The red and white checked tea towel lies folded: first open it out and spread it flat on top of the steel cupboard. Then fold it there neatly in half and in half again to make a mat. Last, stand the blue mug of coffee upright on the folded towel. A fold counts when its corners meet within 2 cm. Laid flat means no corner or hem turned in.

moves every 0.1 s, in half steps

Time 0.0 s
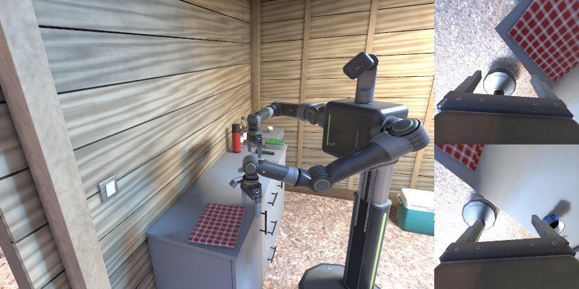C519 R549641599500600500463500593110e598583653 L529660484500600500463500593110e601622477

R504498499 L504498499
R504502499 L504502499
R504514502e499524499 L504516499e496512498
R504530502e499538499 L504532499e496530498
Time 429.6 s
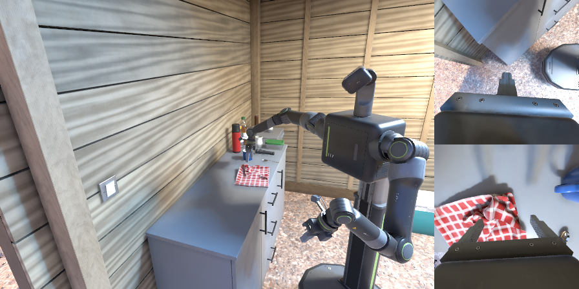C519 R550687681489599491538513592104e615598659 L573667440459584536589529534000e652668427

R492494410504494496460
R491494395504494496500
R492496386504492496460
R493500385504490496460
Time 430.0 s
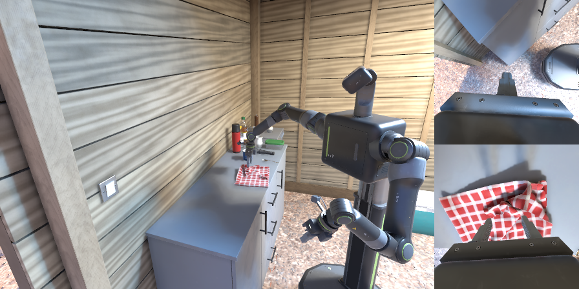C519 R548687658493600494533508594064e612590659 L573667440459583537589529534000e652668427

R496504385504490496467
R500510387503490494500
R503516390503492494500
R504518394504492496500
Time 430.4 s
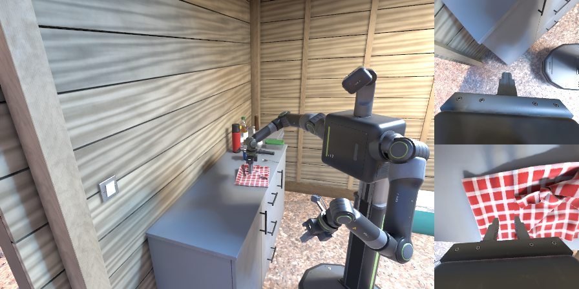C519 R547690633497600498526503596032e613604658 L573667440459584536589529534000e651668428

R506518408504494496500
R507516424503496497500
R506512438501496499500
R505510452501496499500
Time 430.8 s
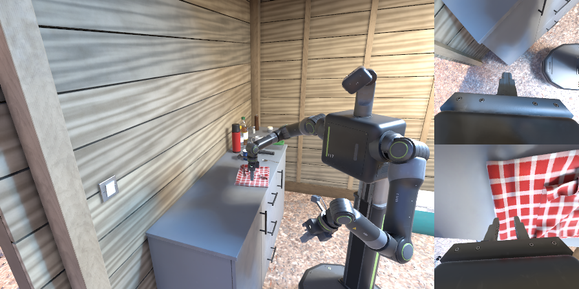C519 R548694617499600500523500597032e612624652 L573667440459584536589529534000e651668428

R504506475
R503500492
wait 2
R503498500
hold
R504500502
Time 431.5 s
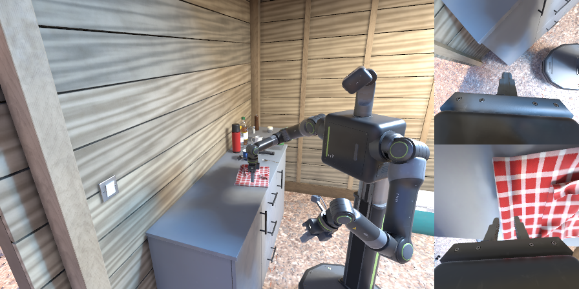C519 R548694615499600500522500597032e612629650 L573667440459583537589529534000e651668428

hold
hold
hold
R497512497
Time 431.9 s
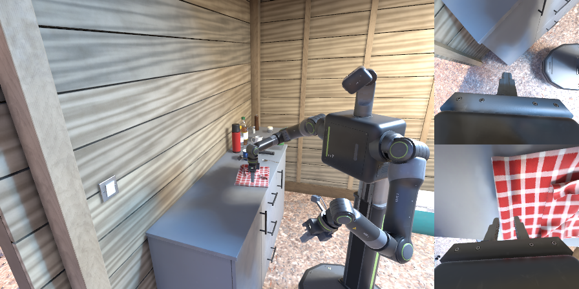C519 R548695615499600500522500597032e612629650 L573667440459583537589529534000e651668428

R495526494
R495528494
R497526497501502499500
R501522499
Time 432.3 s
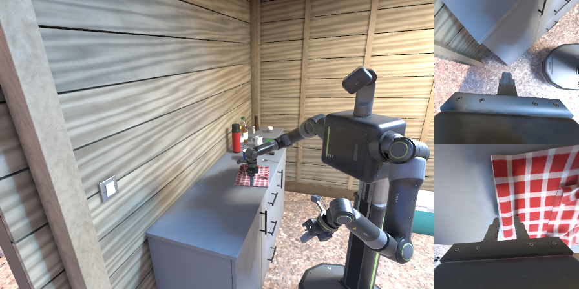C519 R547702614500600500523500597032e613637646 L573667440459584536589529534000e651668428

R503516497500500500500
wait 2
R503498500
hold
R501498499500500500468
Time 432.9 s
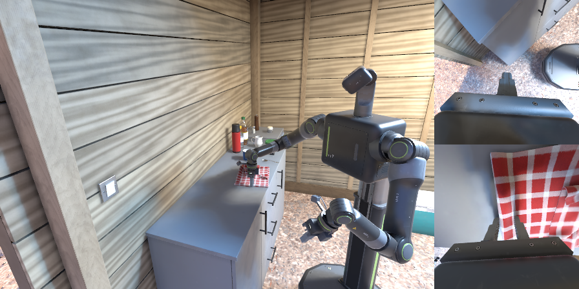C519 R547703614500600500523500597032e613639644 L573667440459583536589529534000e651668428

R500498492
R499498484
R499498484
R499498487
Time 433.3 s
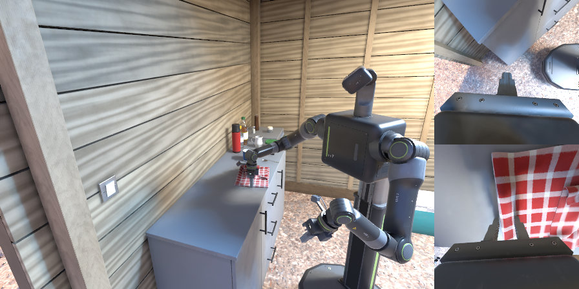C519 R546703612500600500523500597032e612641643 L573667440459583536589529534000e651668428

hold
hold
R501498499
hold
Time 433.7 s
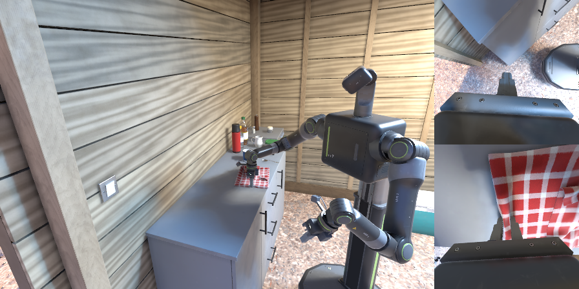C519 R546703611500600500523500597010e612642642 L573667440459583537589529534000e651668428

hold
hold
hold
hold
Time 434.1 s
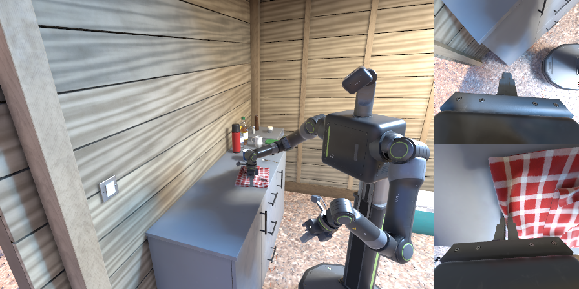C519 R546703611500600500523500597004e612642642 L573667440459583537589529534000e651668428

R499496490
R493494480501502499500
R483494472504504499500
R476494470504506499500
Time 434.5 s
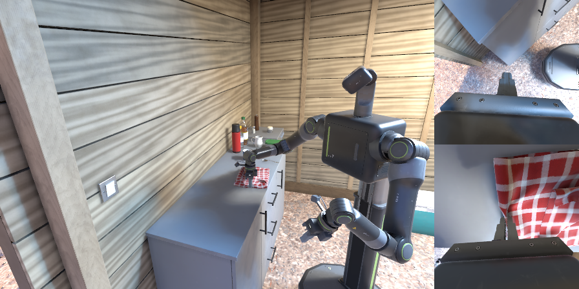C519 R543702607501600502525498597004e609645638 L573667440459583536589529534000e651668428

R473496473506506497500
R472498474507506499500
R470498476507508499500
R471498477507508499500
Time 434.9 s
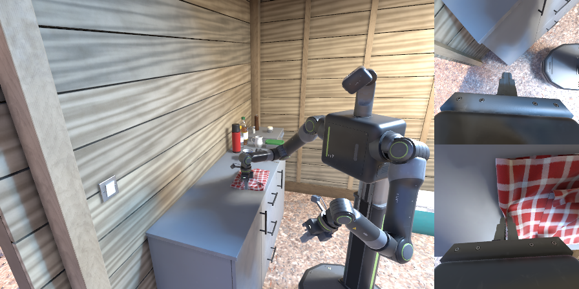C519 R536702601503600507530492595004e602652629 L573667440459583536589529534000e651668428

R471500477507506499500
R473500476506506497500
R473498476506506497500
R473498479506504500500
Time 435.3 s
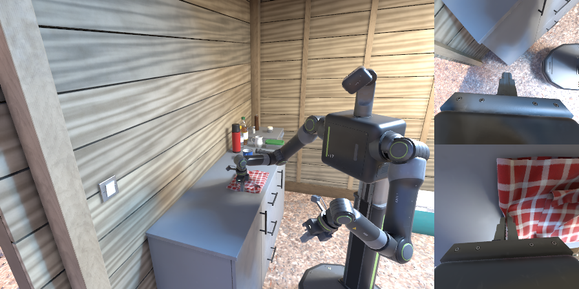C519 R529702596506599511534487593004e594656619 L573667440459583536589529534000e651668428

R477498480504504502500
R482498484503502500500
R492498491
R500498497
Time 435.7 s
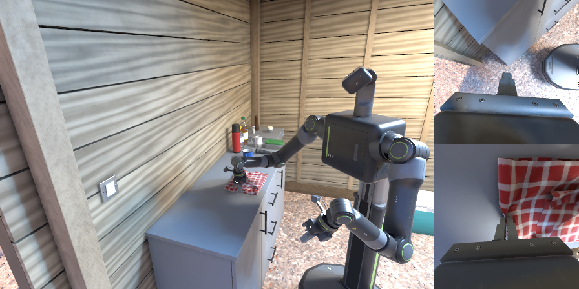C519 R526702593506599513535486592004e590658613 L573667440459583537589529534000e651668428

hold
hold
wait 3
R503498500500500500529
hold
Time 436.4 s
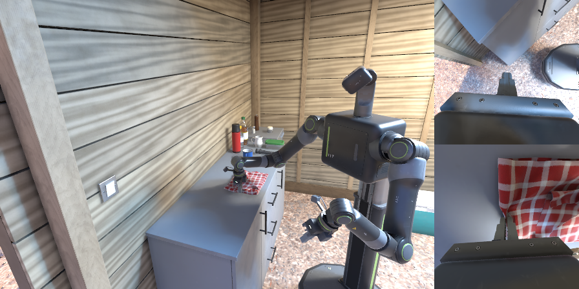C519 R526702594506599513535486592004e590658613 L573667440459583537589529534000e651668428

hold
R501498499
hold
hold
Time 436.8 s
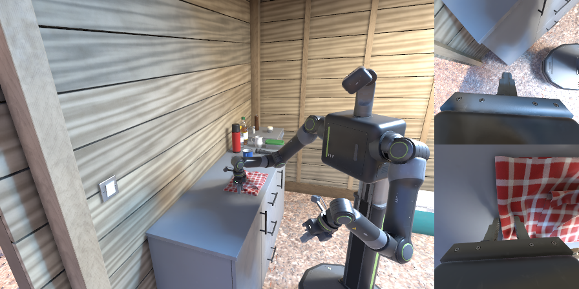C519 R526702593506599513535486592033e590658613 L573667440459583537589529534000e651668428

hold
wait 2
R498498489
R493498477
R489496467
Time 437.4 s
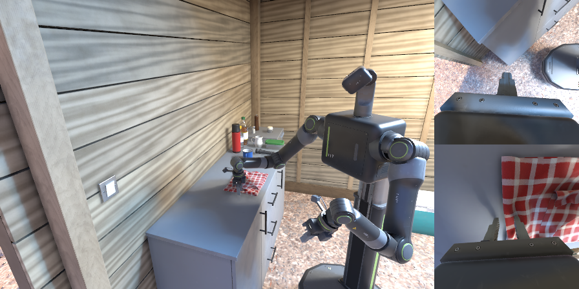C519 R524702590506599513535486592033e589658610 L573667440459583536589529534000e651668428

R488492463
R495478464499502501500
R504466472496502504500
R520464487491502505500
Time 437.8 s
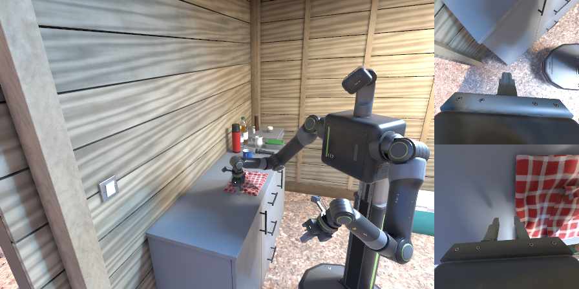C519 R523698584505599511536488592033e587659606 L573667440459583537589529534000e651668428

R537472505490502504500
R544482516488504505500
R546492518488504505500
R543496518491502502500
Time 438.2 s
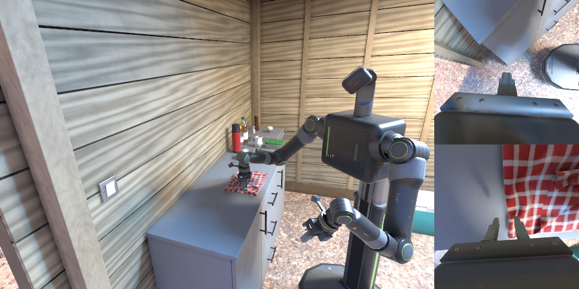C519 R533694586501600502539497592033e594657618 L573667440459583537589529534000e652668428

R537496515493502501500
R524496508
hold
hold
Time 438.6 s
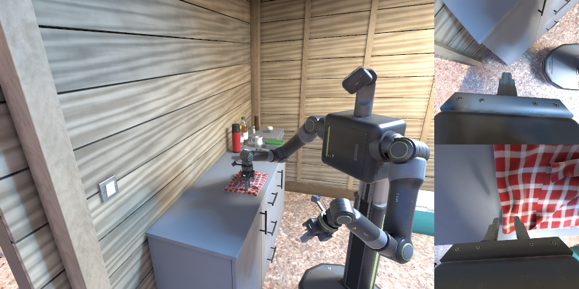C519 R537694588500600500540500592033e598654624 L573667440459583536589529534000e651668428

hold
R516502494499500499495
R535506488497500497500
R546510483497500494500
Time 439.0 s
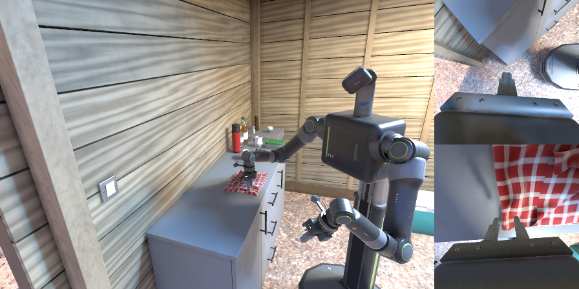C519 R541695586502600499540500592028e600655624 L573667440459583536589529534000e651668428

R549512480498500491500
R546516483498500491500
R538518485497500494500
R526522490
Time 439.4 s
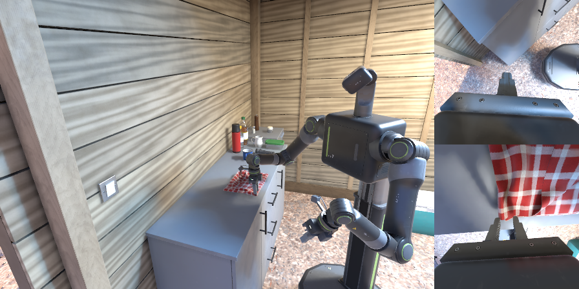C519 R550699583507600497540500592028e606659622 L573667440459583537589529534000e651668428

R516524494499500499500
R509522498
R504518499
R503510500
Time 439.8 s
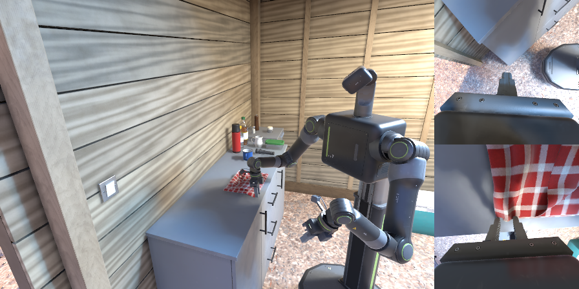C519 R551703582508600497540500592028e609662620 L573667440459583537589529534000e651668428

hold
hold
R500494500
R503486500
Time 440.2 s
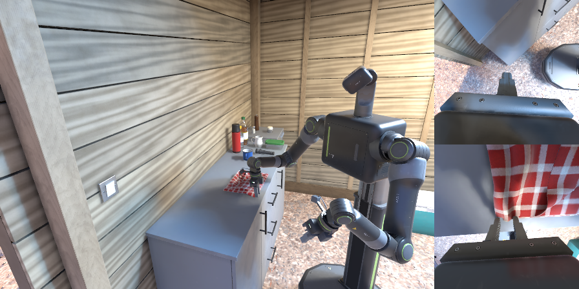C519 R551703582508600497540500592028e609662620 L573667440459583537589529534000e651668428

R506488500
R509494498
R509502498
R504508499
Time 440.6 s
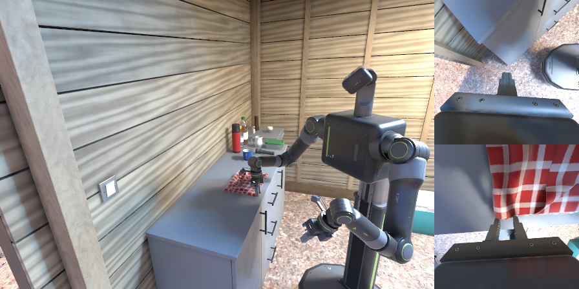C519 R552702582508600497540500592028e610662621 L573667440459583537589529534000e651668428

R501508499
R501506499
hold
hold
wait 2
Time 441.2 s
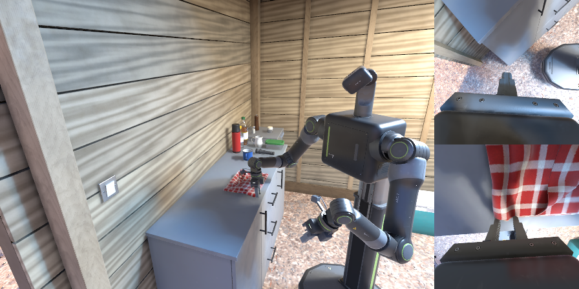C519 R552704582508600497540500592028e610662620 L573667440459583537589529534000e651668428

R499500496500500500490
R498500491500500500490
R499500490500500500490
R500500492500500500476
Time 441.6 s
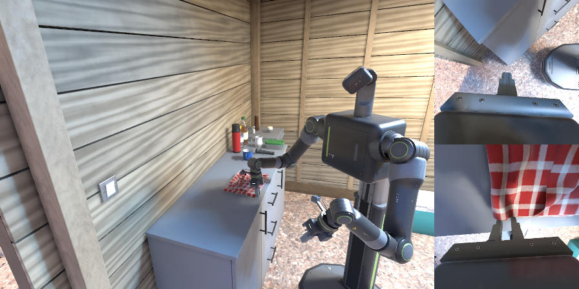C519 R552704581508600497540500592018e609663618 L573667440459583536589529534000e651668428

hold
hold
hold
hold
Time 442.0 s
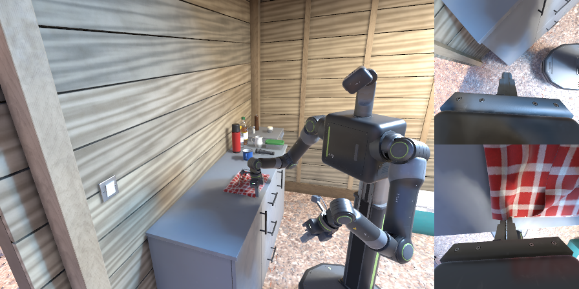C519 R551703580508600497540500592002e609664618 L573667440459583537589529534000e651668428

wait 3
R501502501500500500540
R501502501500500500540
R503502500500500500540
R503502500500500500540
R503502500500500500540
R501500501500500500540
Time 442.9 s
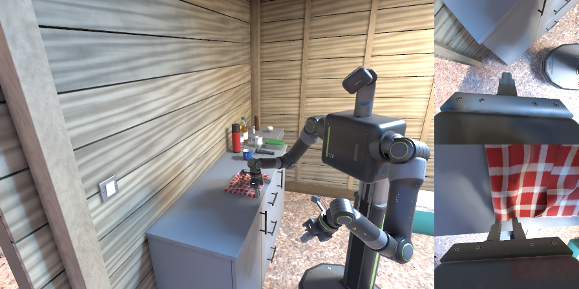C519 R551704580508600497540500592031e609664618 L573667440459583537589529534000e651668428

R501500501500500500529
hold
hold
hold
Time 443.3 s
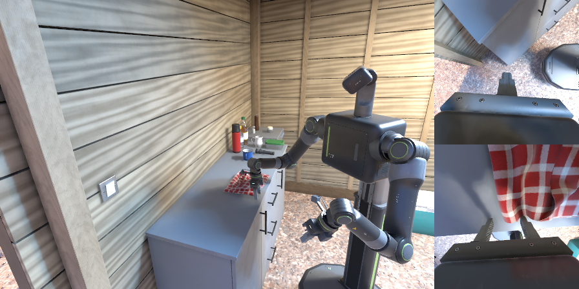C519 R551704580508600497540499592060e609664618 L573667440459583537589529534000e651668428

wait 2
R501492499
R500480494
R497466497
R494458505
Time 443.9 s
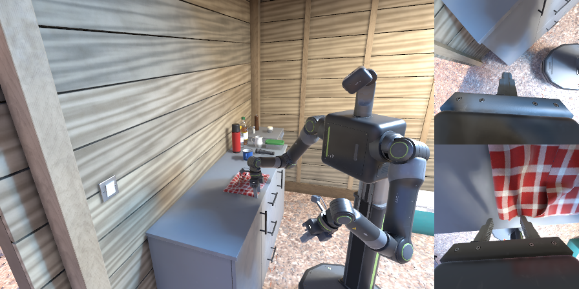C519 R551700580508600497540499592060e607662619 L573667440459583537589529534000e651668428

R490456522499502501500
R489462548498504504500
R488472576500508506500
R488480600498512507500
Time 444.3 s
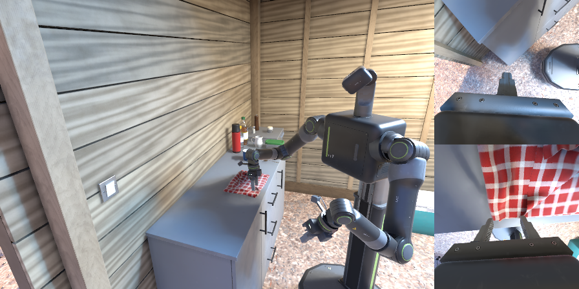C519 R548692590506600496543501590060e605650632 L573667440459583537589529534000e651668428

R489484613500516508500
R488486616498518510500
R488486616498516510500
R487484614498516510500
